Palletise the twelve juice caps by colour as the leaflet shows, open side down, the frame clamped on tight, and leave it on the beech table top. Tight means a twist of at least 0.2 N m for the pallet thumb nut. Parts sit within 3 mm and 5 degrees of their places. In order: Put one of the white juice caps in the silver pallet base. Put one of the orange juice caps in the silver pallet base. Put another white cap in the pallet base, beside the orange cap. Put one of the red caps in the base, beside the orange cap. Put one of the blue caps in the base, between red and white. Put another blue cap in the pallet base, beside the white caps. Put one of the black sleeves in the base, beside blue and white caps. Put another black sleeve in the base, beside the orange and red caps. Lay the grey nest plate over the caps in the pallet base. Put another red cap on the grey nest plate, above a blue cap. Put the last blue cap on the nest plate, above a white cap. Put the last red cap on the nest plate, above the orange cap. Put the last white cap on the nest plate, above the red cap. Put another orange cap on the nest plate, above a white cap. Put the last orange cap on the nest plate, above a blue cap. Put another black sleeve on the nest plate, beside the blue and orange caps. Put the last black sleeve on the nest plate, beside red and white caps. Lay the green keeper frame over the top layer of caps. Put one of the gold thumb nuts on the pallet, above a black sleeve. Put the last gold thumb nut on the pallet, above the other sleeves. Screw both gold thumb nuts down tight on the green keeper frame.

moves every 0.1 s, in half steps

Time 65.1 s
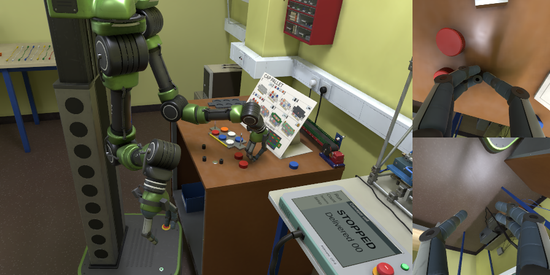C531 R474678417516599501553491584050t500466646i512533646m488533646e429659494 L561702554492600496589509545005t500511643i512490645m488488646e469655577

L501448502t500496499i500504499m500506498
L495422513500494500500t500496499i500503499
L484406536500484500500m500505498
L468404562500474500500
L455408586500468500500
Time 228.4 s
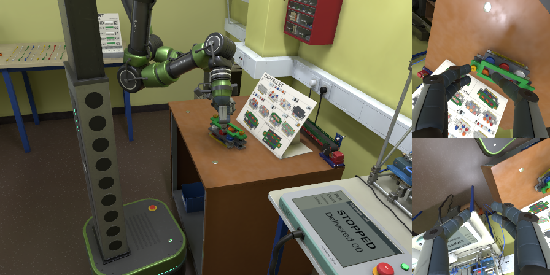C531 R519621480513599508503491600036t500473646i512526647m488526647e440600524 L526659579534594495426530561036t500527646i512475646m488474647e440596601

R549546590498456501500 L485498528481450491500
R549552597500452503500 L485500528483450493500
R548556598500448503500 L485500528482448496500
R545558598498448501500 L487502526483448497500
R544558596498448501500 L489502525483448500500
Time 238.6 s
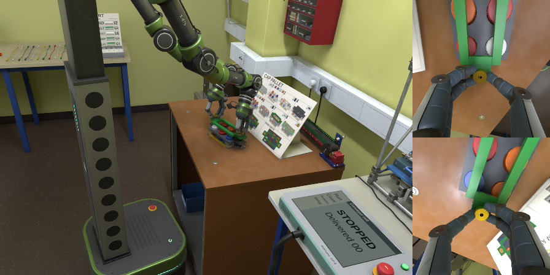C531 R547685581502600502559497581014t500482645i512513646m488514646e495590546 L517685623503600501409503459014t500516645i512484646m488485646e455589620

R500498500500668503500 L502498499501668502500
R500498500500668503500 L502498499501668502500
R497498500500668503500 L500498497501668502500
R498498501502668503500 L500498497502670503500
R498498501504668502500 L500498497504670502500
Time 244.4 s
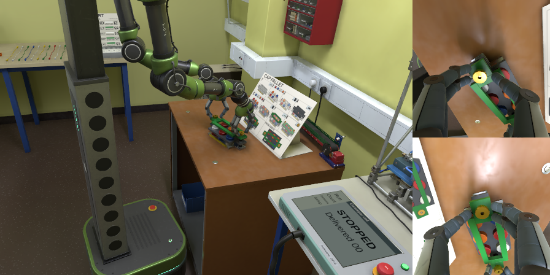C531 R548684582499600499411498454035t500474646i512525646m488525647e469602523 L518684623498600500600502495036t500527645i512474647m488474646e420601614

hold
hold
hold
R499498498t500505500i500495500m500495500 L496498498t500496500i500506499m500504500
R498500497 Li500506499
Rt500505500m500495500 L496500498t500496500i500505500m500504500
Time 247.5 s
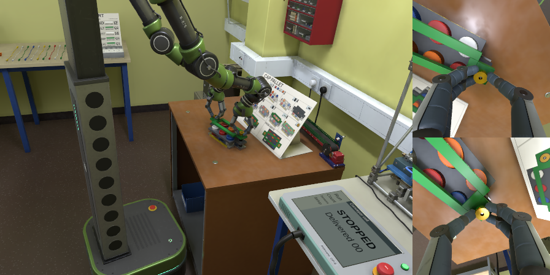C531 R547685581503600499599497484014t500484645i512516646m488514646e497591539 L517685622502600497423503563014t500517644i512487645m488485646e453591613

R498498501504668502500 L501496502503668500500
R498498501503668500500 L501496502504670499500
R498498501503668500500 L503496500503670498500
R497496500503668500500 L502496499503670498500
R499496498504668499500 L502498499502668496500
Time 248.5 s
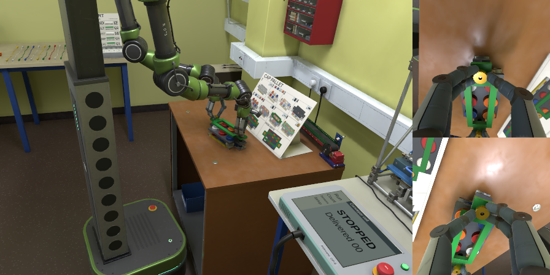C531 R548685581498600498450497413014t500484645i512516646m488514646e471601523 L518685622497600499586503550014t500517644i512487646m488484646e422601613

hold
L500498500
hold
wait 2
Rt500510497i500491497m500493497 L500496500500500500500t500490496i500506497m500508497
R497496502500494500500t500499500i500499500m500499500 L498496501500494500500t500501500i500501500m500501500
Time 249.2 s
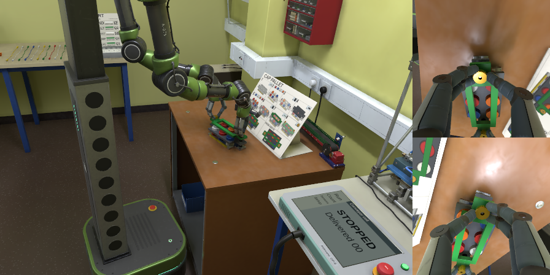C531 R548685581499600499447498415015t500484645i512517646m488514646e470601522 L518685622498600499588502547014t500517644i512487646m488484646e421601613

R497496502500464500500t500498500i500501500m500501500 L498496501500462500500t500502500i500499500m500499500
R496496501500426500500t500497500i500502500m500502500 L497496500500426500500t500503500i500498500m500498500
R497498500500390500500t500497500i500503500m500504500 L497496500500390500500t500503500i500496500m500497500
R500498500500366500500t500492500i500507500m500509500 L498498501502366499500t500507500i500490500m500493500
R501498502503350500500 L500498503502350499500t500507500i500490500
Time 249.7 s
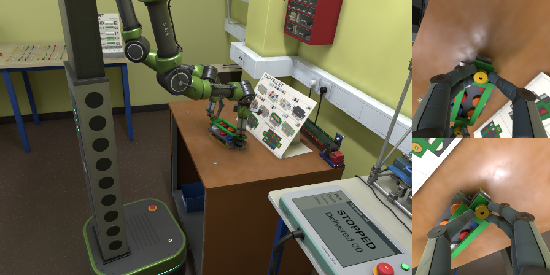C531 R547685581500600496492496400025t500478645i512521647m488519647e475601524 L517685622498600497557503582024t500522645i512482646m488479647e427600612

R501496502503342500500t500495500i500504500m500506500 L501498502503342500500t500504501i500493500
R498496501504340502500 L500496503503340500500
R498496501502340503500 L498496501504338502500
R497496500500340503500 L496496501502338503500
R497496500500338503500 L496496501502338503500
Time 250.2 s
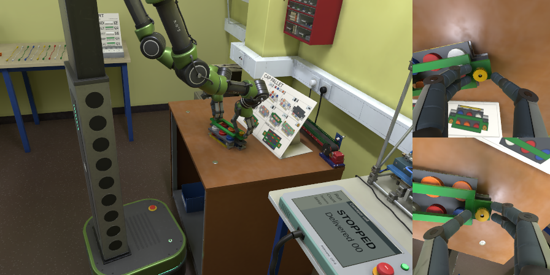C531 R548685581503600499582497443035t500474645i512525647m488525647e491595533 L518685622502600498457503590034t500526646i512475646m488475647e445595611

R494496499498338504500 L493496500500340503500
R493496497497338502500 L493496500500340503500t500501500
R493496497497338502500 L493496500498338504500
R496496498497340502500 L494496499498338504500
R496496498496340501500 L496496498497338502500
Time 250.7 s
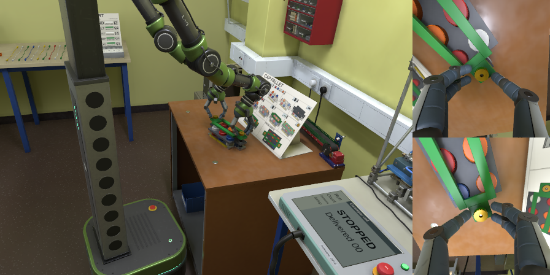C531 R548685581503600502593497535035t500474645i512525647m488525647e499589543 L518685622503600501401503516035t500527646i512475646m488475647e457588616

R496496498496338501500 L496498498498338501500
R496498498497338500500 L496498498497338500500
R498498497497338500500 L496498498497338500500
R498496497497338500500 L496496498497338500500
R498496497496338498500 L496496498497338500500
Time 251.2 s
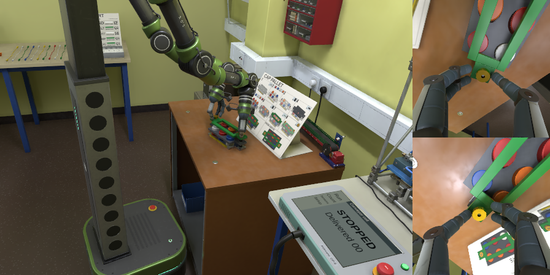C531 R548685581499600503503497600035t500474645i512525647m488525647e490592544 L518685622501600503447503415035t500527646i512475646m488475647e449592621

R499496498498338497500 L498496497496338498500
R499498498498338497500 L499498498496338498500
R499498498500338497500 L499498498498338497500
R499498498500338497500 L499498498498338497500
R500498497502344496500 L499498498499344496500
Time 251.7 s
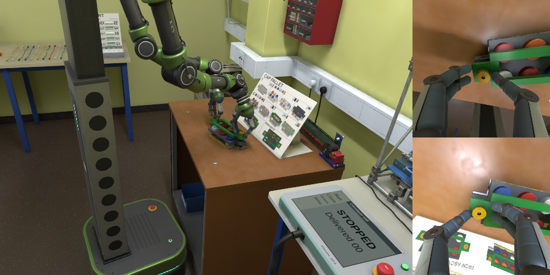C531 R547685581496600501414496551035t500474645i512525647m488525647e476599532 L518685623497600502549504413035t500527646i512475646m488475647e431599618

R502496499502352496500 L500496497499352496500
R502496499502364496500 L500496497501364494500
R503496500504384495500 L503496498501384494500
R504496502504408495500 L504498499501408494500
R503498500504440495500 L504498499501440494500
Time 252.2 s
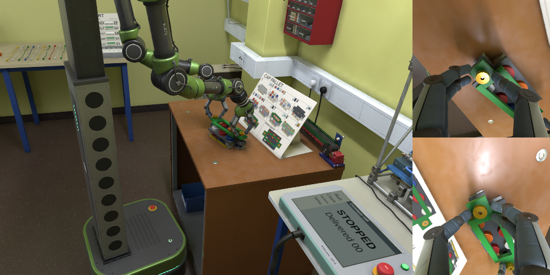C531 R547685581497600498406497467035t500474645i512525647m488525647e469601524 L518684623497600500598503482035t500527646i512475646m488475647e421601615

L502498499500466497500
R499500498502486499500
hold
hold
hold
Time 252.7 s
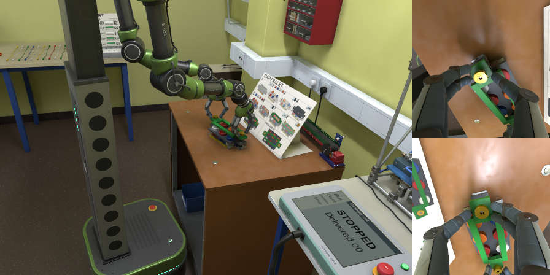C531 R548685581498600499411498454035t500474645i512525647m488525647e468602523 L518684623498600500600502497035t500527646i512475646m488475647e420602614

hold
R499498498t500503501i500495500m500496500 L499498498t500495500i500503500m500504500
R500498497t500504501i500494500m500495500 L498500497i500504500m500505500
Rt500505500i500494500m500495500 Lt500495500i500504500m500505500
R500498497t500506500i500494500m500495500 L498500497t500495500i500504500m500505500
Rt500506500i500494500m500495500 Lt500495500i500504500m500505500
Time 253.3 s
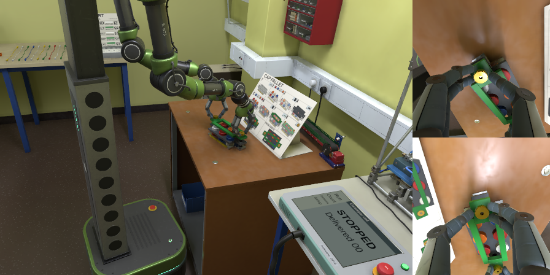C531 R548685581498600499411498454024t500479646i512519647m488520647e468602523 L518684622498600500600502496025t500521646i512479646m488480647e420602614

Rt500506500i500494500m500495500 Lt500495500i500504500m500505500
Rt500503500i500499499m500495500 Lt500499500i500504500m500505500
R497498500500506500500t500502499i500497499m500499500 L497498500500506500500i500504501m500501500
R499498498500534500500t500510496i500491497m500494498 L496498498500534500500t500500499i500504500
R499498498500566500500t500517493i500485495m500488495 L496498498500566500500i500505500m500500499
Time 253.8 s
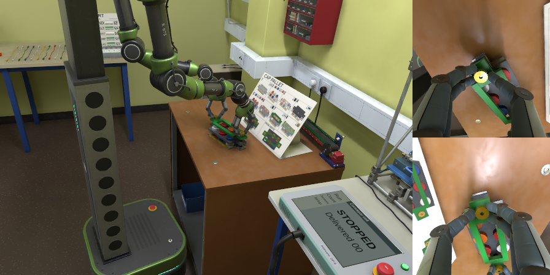C531 R548684581498600499410498457018t500482646i512517647m488516647e468602523 L518684622498600500600502492019t500520646i512484647m488483647e420602614

R499498498500596500500t500517493 L498500497500596500500i500506500
R499498498499622498500 L498498497499622498500t500499500
R497498500499640498500t500519491i500485494m500488495 L498498497499640498500t500494498i500503498m500504499
R499496498498654497500t500521490i500483493m500486494 L499498496496654498500t500485495i500508496m500510497
R497496500498662497500t500522490 L499498496496662498500t500478490i500514493m500516494
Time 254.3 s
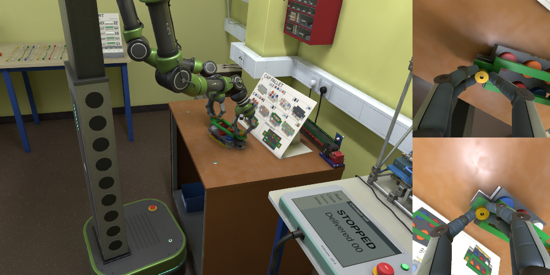C531 R548685580497600501405496532015t500483645i512515647m488514646e474600529 L517685622497600503566504425016t500520645i512487647m488485646e427600617

R499496498498666497500 L502496499496666498500t500479491i500516493
R497496500499668498500 L500496500497668500500m500515494
R497496500497668500500 L500496500497668500500i500516493
R498496501498668501500 L498496501497666502500
R498496501497666502500 L498496501498666504500
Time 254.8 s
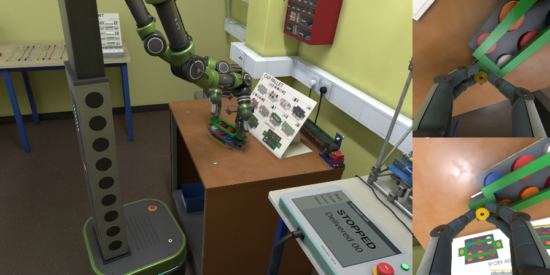C531 R548685580500600503486497599014t500484645i512515647m488514646e487594541 L518685621502600503463503407015t500518644i512488646m488486646e445594621

R498496501497666502500 L498496501500666503500
R498496501498668504500 L498496501500666503500
R497496500500668503500 L500496503501668502500
R496496501500668503500 L500496503502668503500
R497498500500668503500 L500496503504668502500
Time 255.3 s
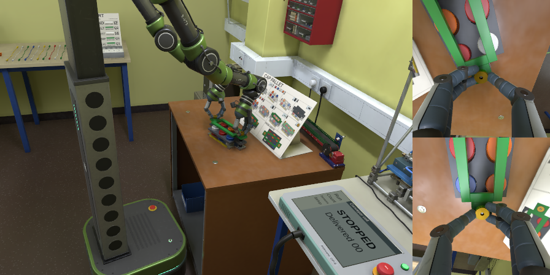C531 R548685580503600501582497557014t500484645i512515647m488514646e498589544 L518685622503600499400503491014t500518644i512488646m488486646e457588617

R498498501502668503500 L500496503504668502500
R498498501502668503500 L500498503503668500500
R498498501504668502500 L498498501503668500500
R497496500503668500500 L498498501503666500500
R497496500503670500500 L498498501503666500500
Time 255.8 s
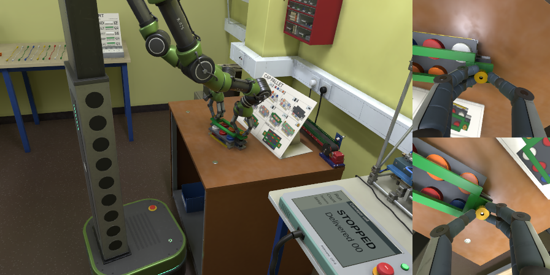C531 R548685581503600498588496453014t500484645i512515647m488514646e492594534 L518685622502600497448503585014t500518644i512488646m488486646e447594611

R499498498503670500500 L498496501503666500500
R499498498504670499500 L497496500503668500500
R499498498504668499500 L497496500502666499500
R499498498504658499500 L496496498503658498500
R498498501505648497500 L497498500502648496500
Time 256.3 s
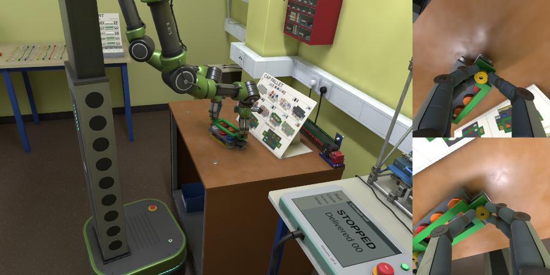C531 R548685581499600496497496400014t500484645i512515647m488514646e476600525 L518685622497600497552504585014t500518644i512488646m488486646e429600612

R500498503505618497500 L500498500501618494500
R500498503505578497500 L501496502501576494500
hold
hold
Lt500484493i500513494m500514494
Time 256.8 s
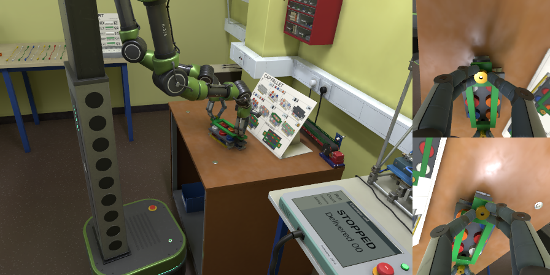C531 R548685581498600498447498415014t500484645i512516647m488514646e470601522 L518685622498600500588502547014t500518644i512488646m488485646e421601613

Rt500518492m500487495 Lt500487496i500510496m500511496
Rt500520491i500482492m500485494
hold
Rt500510496i500490497m500492498 Lt500493498i500506498m500506498
R498496501t500499500i500499500m500500501 L497496500t500500499i500501500m500501500
R498496501500480500500t500498500i500501500m500501500 L496496498500480500500t500501500i500499500m500499500
R497496500500444500500t500497500i500502500m500502500 L494498499498444501500t500502500i500498500m500497500
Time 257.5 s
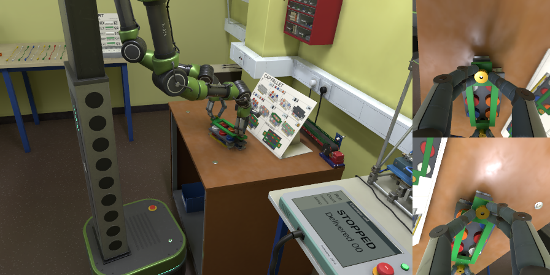C531 R548685581499600498450498413018t500482645i512518647m488516647e470601522 L518684622499600499586502551019t500521645i512486647m488484647e421601613

R498498501500406500500t500497499i500503499m500504499 L496498501498408501500t500503499i500496499m500496499
R498498501502376499500t500492500i500508499m500509500 L496498501500376500500t500507500i500489500m500492500
R500498503502356499500t500492500 L498498501503358500500t500508500
R498498501503346500500t500495501 L501498502503346500500t500505500i500492500
R498496501503340500500i500502500 L501498502503340500500t500500501m500497500
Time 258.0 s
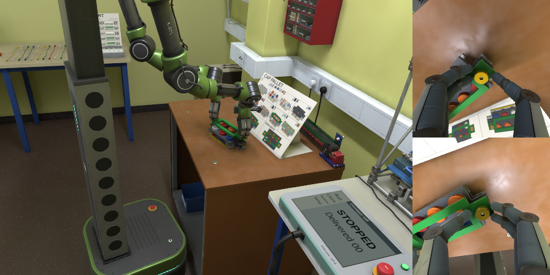C531 R548685581502600497532496405035t500473645i512526646m488525647e479600526 L518685622500600497520503598036t500529645i512476647m488476646e431599612

R497496500502340503500 L498498501503338500500t500498500
R497496500501340504500 L497496500504338502500
R494496499500340503500 L496496501502340503500t500499500
R494496499500338503500 L496496501501340504500
R494496499498338504500 L494498502500340503500
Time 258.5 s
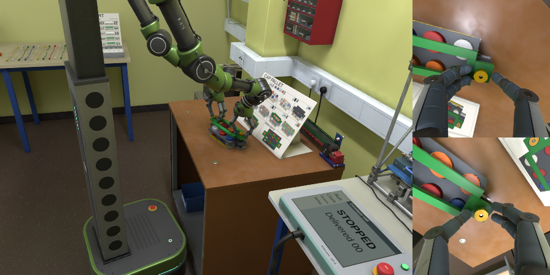C531 R548685581504600501598497483035t500474646i512526646m488525647e494593536 L518685622503600499423503564035t500527645i512475646m488475646e450592612

R494496499497338502500 L493498500500338503500
R494496499497338502500 L494498499500338503500
R496496498496338501500 L494496499497338502500
R496494498497340500500 L496496498497338502500
R496496498497340500500 L496496498496338501500
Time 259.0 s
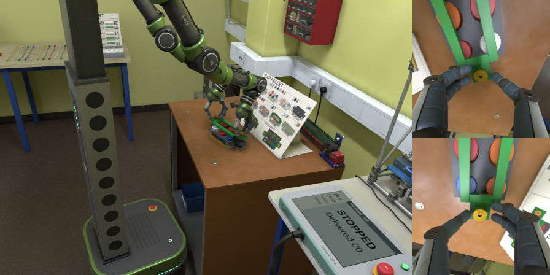C531 R548685581502600503563497578035t500473646i512526646m488525647e498589545 L518685622502600502407503464035t500527646i512475646m488475646e457588618

R496496498497338500500 L496496498497338500500
R499496498497338500500 L496496498497338500500
R498496497496338498500 L496496498497338500500
R498496497498338497500 L499498498497338500500
R498498497498338497500 L499498498497338500500
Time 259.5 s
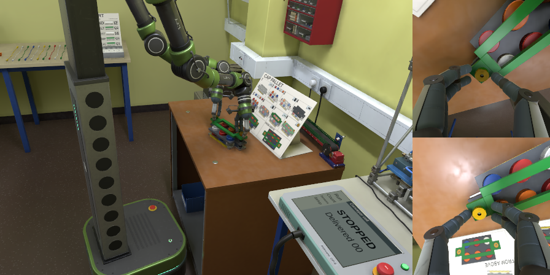C531 R548685581498600503462497592035t500473646i512526646m488525647e486595541 L518685622499600503487503401035t500527646i512475646m488475646e444595621

R499498498498338497500 L500496497498338497500
R500498497500338497500 L499496498498338497500
R500498497500340497500 L499496498499340496500
R500498500502348496500 L499498498499348496500
R500496500502358496500 L500498497501358494500
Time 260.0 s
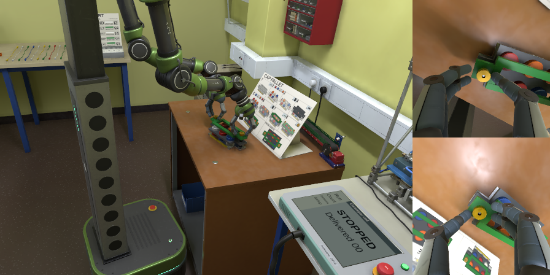C531 R547685581496600499401496512035t500473646i512526646m488525647e473600528 L517685622496600501580504440035t500527646i512475646m488475646e426600617

R501496502504374495500 L502496496501374494500
R503496500504394495500 L503496498501394494500
R503496500504422495500 L503496498501422494500
hold
L500498497500478497500
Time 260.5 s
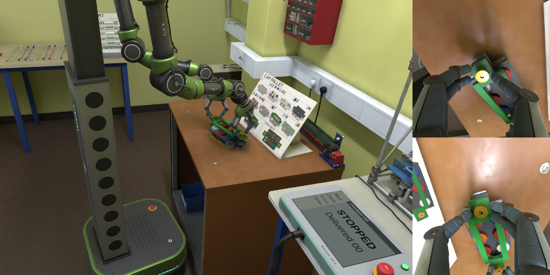C531 R548684581498600499411498455035t500473646i512526646m488525647e468602523 L518684622498600500600502494035t500526646i512475646m488475646e420602614

R500498500502492499500
hold
hold
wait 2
R500500497t500505500i500495500m500495500 L500500500t500495500i500504500m500504500
L503500500
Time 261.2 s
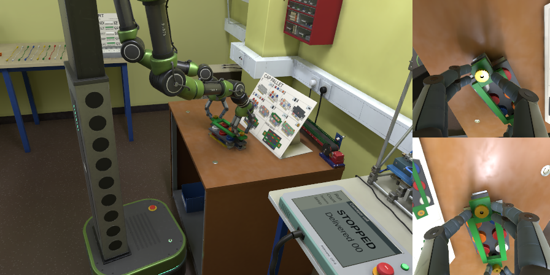C531 R548684581498600499411498454033t500474646i512525647m488524647e468602522 L518684622498600500600502496033t500526646i512475646m488475646e420602614

R500500497t500505500i500495500m500495500 Lt500495500i500504500m500504500
Rt500505500i500495500m500495500 Lt500495500i500504500m500504500
Rt500505500i500495500m500495500 Lt500495500i500504500m500504500
Rt500505500i500495500m500495500 Lt500495500i500504500m500504500
R499498498t500501500i500495500m500495500 Lt500500499i500504500m500504500
